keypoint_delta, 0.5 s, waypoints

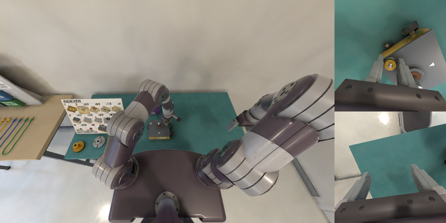R 390 565 255, 0 100 0, -100 0 0, 94. L 4 790 410, 0 100 0, -69 0 -72, 33. Base. Head 0 57. Camera 870, 0 84 54, 100 0 0

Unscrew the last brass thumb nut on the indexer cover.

R500500500 L501500500486499558511499442 B500500500
